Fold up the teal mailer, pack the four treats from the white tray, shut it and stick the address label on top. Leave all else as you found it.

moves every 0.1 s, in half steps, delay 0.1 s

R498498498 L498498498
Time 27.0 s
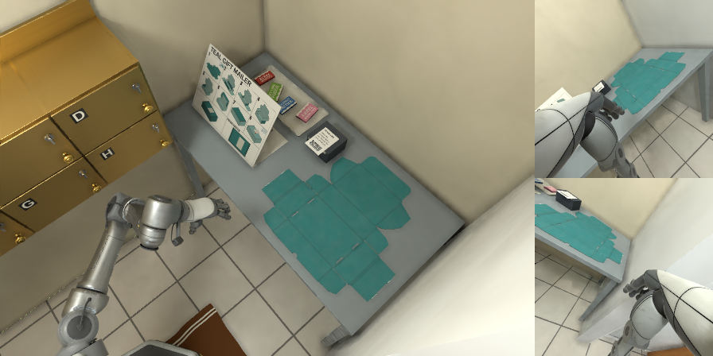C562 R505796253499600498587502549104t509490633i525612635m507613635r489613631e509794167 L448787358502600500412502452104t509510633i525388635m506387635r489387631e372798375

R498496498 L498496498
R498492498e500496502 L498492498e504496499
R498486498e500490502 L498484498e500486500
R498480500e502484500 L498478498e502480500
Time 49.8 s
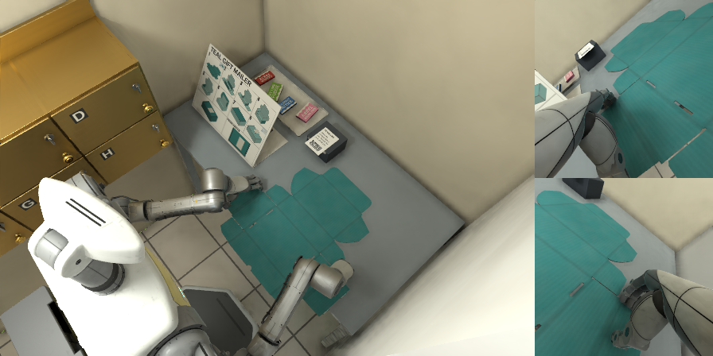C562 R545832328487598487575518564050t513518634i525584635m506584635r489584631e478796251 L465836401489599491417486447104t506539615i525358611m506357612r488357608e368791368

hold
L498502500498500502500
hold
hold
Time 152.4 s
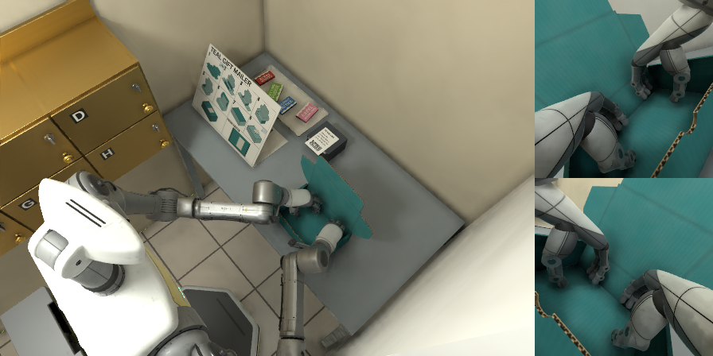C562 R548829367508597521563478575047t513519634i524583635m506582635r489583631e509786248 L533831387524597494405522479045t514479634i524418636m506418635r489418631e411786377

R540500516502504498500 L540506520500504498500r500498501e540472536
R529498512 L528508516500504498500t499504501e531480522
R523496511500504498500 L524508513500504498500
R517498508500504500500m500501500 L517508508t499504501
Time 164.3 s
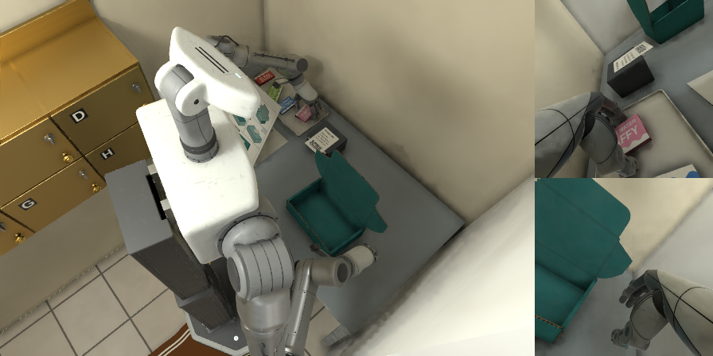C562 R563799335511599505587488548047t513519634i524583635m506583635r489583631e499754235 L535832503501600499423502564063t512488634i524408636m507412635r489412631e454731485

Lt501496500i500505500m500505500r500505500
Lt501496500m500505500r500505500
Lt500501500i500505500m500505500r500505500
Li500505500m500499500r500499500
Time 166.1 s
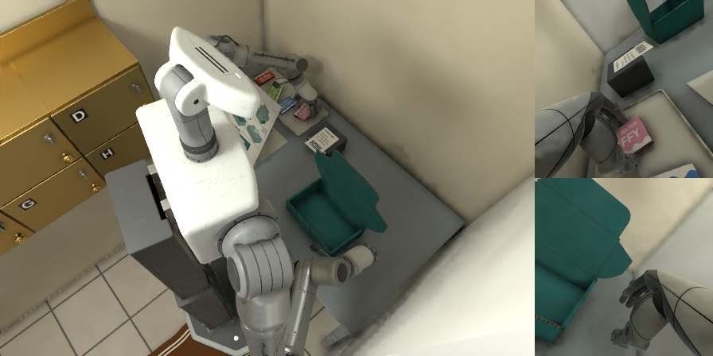C562 R563799335511599505587488548047t513519634i524583635m506583635r489583631e499754235 L535832503501600499423502564050t513485634i525419636m507418635r489418631e455731485

L500498498t501484498r500502500
Lt501484498
Lt501484498
L498484498t501484498e497486510
L498456498t501484498e483468522
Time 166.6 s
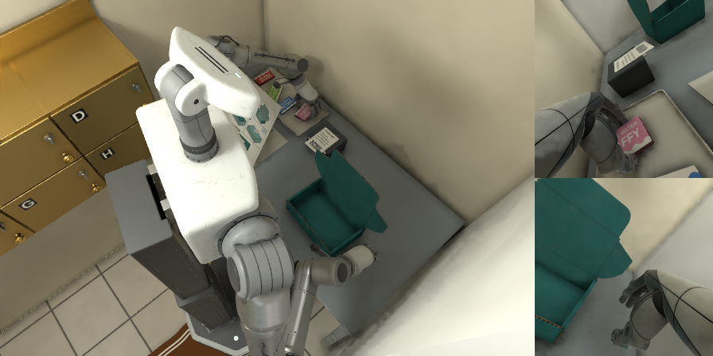C562 R563799335511599505587488548047t513519634i524583635m506583635r489583631e499754235 L535831503501600499423501564050t513485634i525419636m507418635r489418631e454730486

L499428496500502500500t500484498e470452528
L496408487t500484498e463442533
L493398475498506500500t500484498e463434533
L491398460496510501500t500484498e466438528
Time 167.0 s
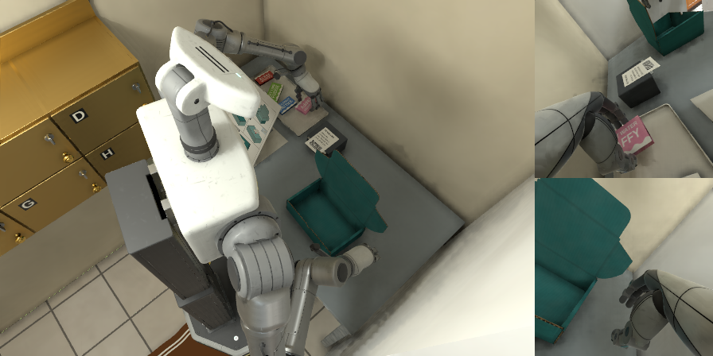C562 R563799335511599505587488548047t513519634i524583635m506583635r489583631e499754235 L535813501501600499424501565050t513485634i525419636m507418635r489418631e446717493

L490408442494514503500t500484498e473446521
L486420425494520503500t500484498
L485430415494524503500t500484498
L484440409491524505500t500484498
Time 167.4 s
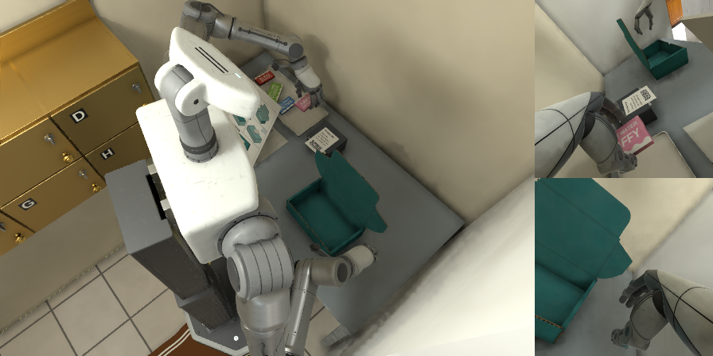C562 R563799335511599505587488548047t513519634i524583635m506583635r489583631e499754235 L532795486499600496434502575050t513485634i525419636m507418635r489418631e440706497

L485446405491524507500t500484498
L487450401491526507500t500484498
L485454401493526507500t500484498
L484456399493526507500t500484498e522492503
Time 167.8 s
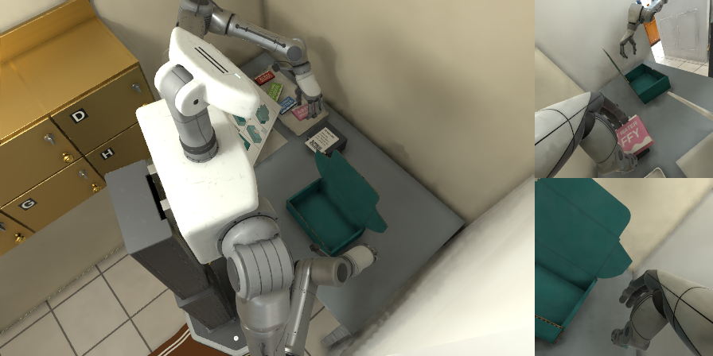C562 R563799335511599505587488548047t513519634i524583635m506583635r489583631e499754235 L529785465493599492449503586050t513485634i525419636m507418635r489418631e441702498

L486456397493526507500t500484498e526492504
L488458397493524507500t500484498
L490462396493522507500t500484498
L493464392493522507500t500484498
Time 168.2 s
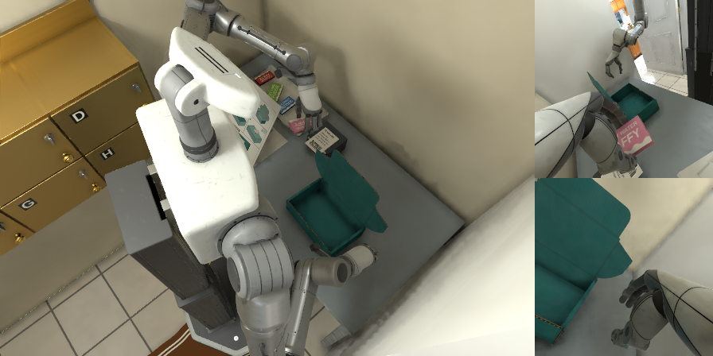C562 R563799335511599505587488548047t513519634i524583635m506583635r489583631e499754235 L526776442487599490465505594050t513485634i525419636m507418635r489418631e447702498

L497470391493520505500t500484498
L501480389495518505500t500484498
L507492392497514504500t500484498
L513504393498508502500t500484498
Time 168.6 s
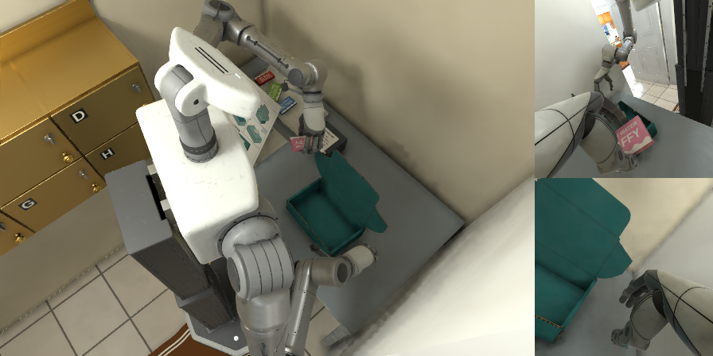C562 R563799335511599505587488548047t513519634i524583635m506583635r489583631e499754235 L527772419481598489478506597050t513485634i525419636m507418635r489418631e460710495

L518514396498502498500t500484498
L526524399501498496500t500484498
L529534403503492492500t500484498
L533544408503486490500t500484498
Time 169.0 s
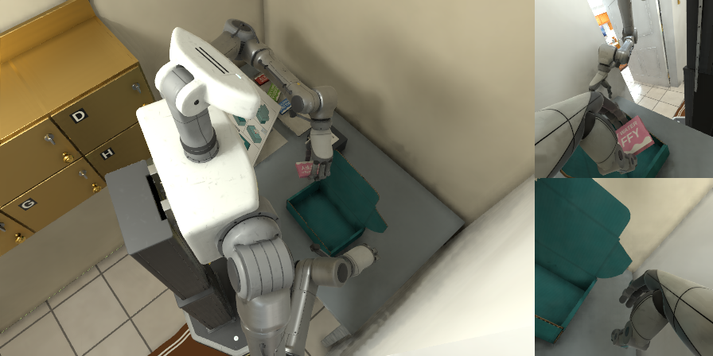C562 R563799335511599505587488548047t513519634i524583635m506583635r489583631e499754235 L532777396483598490477506597050t513485634i525419636m507418635r489418631e474723485

L536554414504480488500t500484498
L537560420506474487500t500484498
L536568428508472485500t500484498
L535576434510470485500t500484498
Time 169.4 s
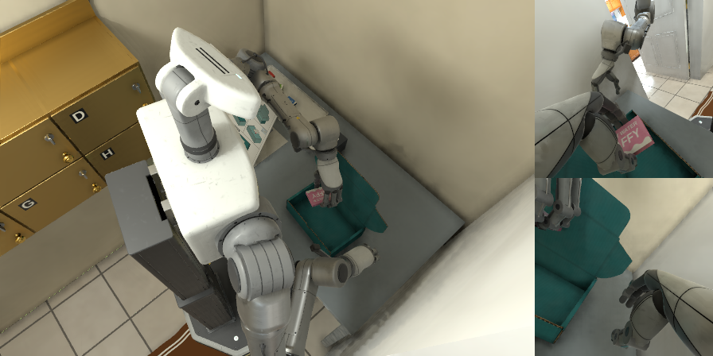C562 R563799335511599505587488548047t513519634i524583635m506583635r489583631e499754235 L541791379492599493461503592050t513485634i525419636m507418635r489418631e478742470

L532584444510470487500t500484498
L528592457508476487500t500484498
L520600470507482491500t500484498
L508604485505490495500t500484498m500504500
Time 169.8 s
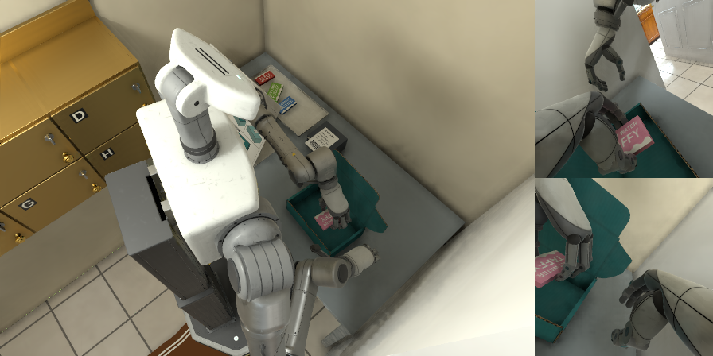C562 R563799334511599505587488548047t513519634i524583635m506583635r489583631e499754235 L548810369499600498445501584050t513485634i525419636m507418635r489418631e475757452

L503596496503496494500t500484498
L500580502501498496500t500485498
L497562504t500485498r500503499
L495550505t500484498
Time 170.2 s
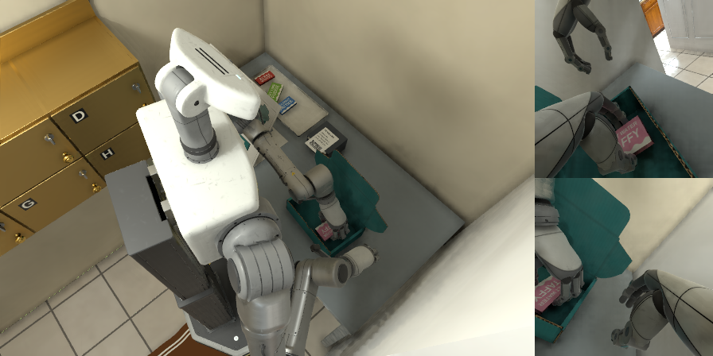C562 R563799334511599505587488548047t513519634i524583635m506583635r489583631e499754235 L549828368500600499443501582050t513485634i525419636m507418636r489418631e472762445

L495534503t500484498
Lt499484498r500502500
L498502502t499484498
Lt499484498i499508499
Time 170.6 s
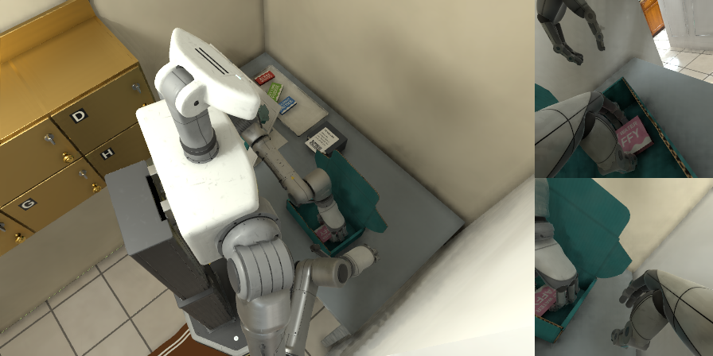C562 R563799334511599505587488548047t513519634i524583635m506583635r489583631e499754235 L549832368501600499443502582050t513485634i525419636m507418636r489418631e471763444

Lt499484498
L498498500t499484498
Lt499484498
Lt499484498
Lt499484498
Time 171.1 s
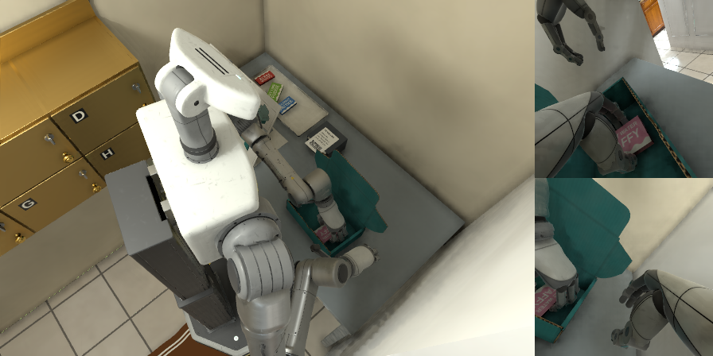C562 R563799334511599505587488548047t513519634i524583635m506583635r489583631e499754235 L549832368501600499443501582050t513485634i525419636m507418636r489418631e471763444

L498500502t499486498
Lt500494500i500504500m500502500r500501500
L497500504t500501500i500499500m500499500r500499500
hold
L500502502i500499500m500499500r500499500
Lt500501500i500499500m500499500r500499500
Lt500501500i500497500m500498500r500498500
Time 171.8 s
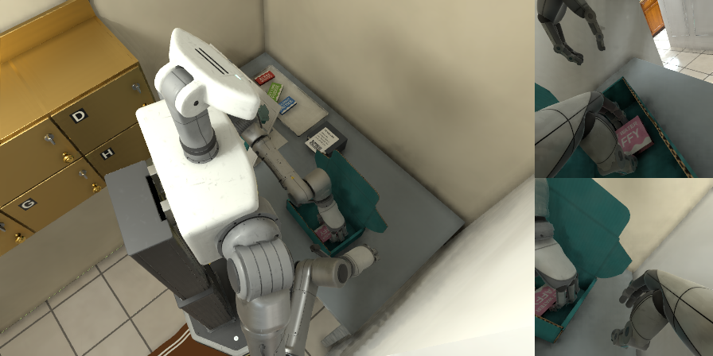C562 R563799334511599505587488548047t513519634i524583635m506583635r489583631e499754235 L549832368501600499443502582054t512487634i525418636m507417636r489417631e471763444

Lt499505500i499492500m500492500r500493500
Lt499506500i499487500m500488500r500491500
Lt499504500i500486500m500488500
Lt500501500i500489499m499492499
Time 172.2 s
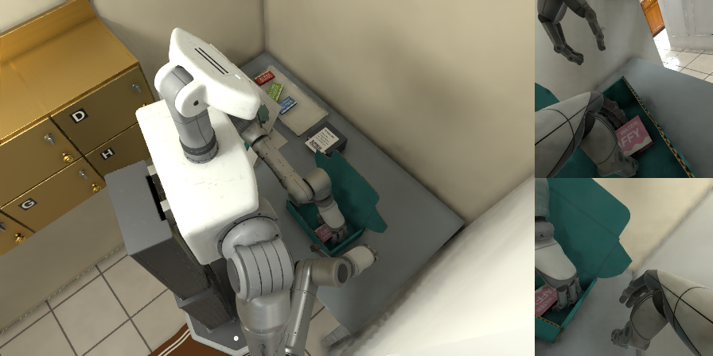C562 R563799335511599505587488548047t513519634i524583635m506583635r489583631e499754235 L549833369501600499443502582070t511493634i524407636m507407635r489408632e471763444

Lt500498500
Li500500499
Li500505500m500499500
Li501503501m500497501
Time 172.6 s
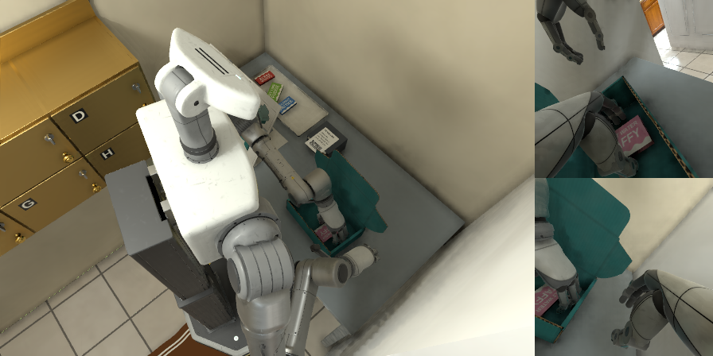C562 R563799334511599505587488548047t513519634i524583635m506583635r489583631e499754235 L549833369501600499443501582071t512491634i524404635m506404634r489407631e471763444

Lt500491500i500506501m500502501
Lt501483499i500510501m500506501
Lt501480498i499512500m500508500
Lt499508500i500499500m501503500
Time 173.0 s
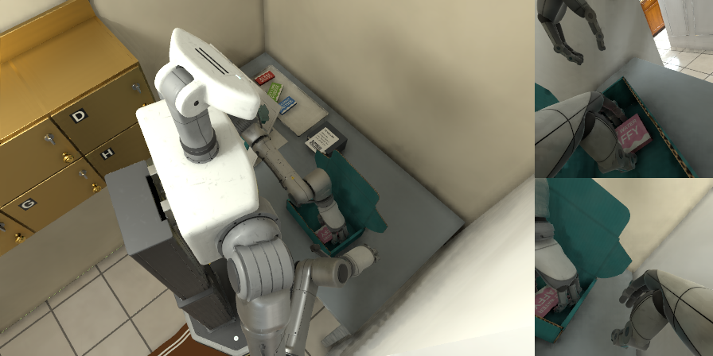C562 R563799334511599505587488548047t513519634i524583635m506583635r489583631e499754235 L549832368501600499443502582052t514478634i524410636m506409635r489407631e471763444

L496500501t498515500
L496498501t497515500i501497500m500498500
L498478502t499505500i501497500
L498450500t500499500
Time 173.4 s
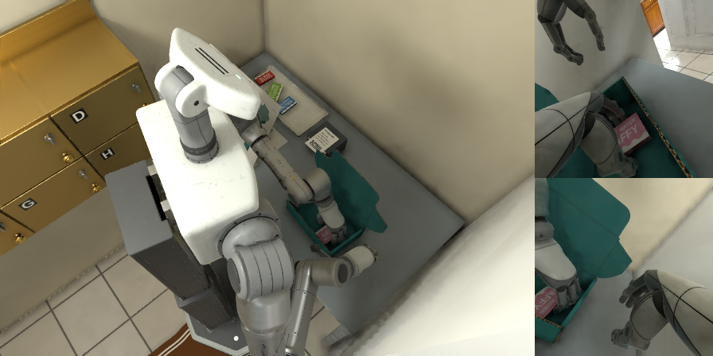C562 R563799334511599505587488548047t513519634i524583635m506583635r489583631e499754235 L549831369501600499443501582070t511493634i525407636m506408635r489407631e471763445

L496422501i500500499
L493402505500504500500i500501500
L486396514498512502500
L474398527498520502500
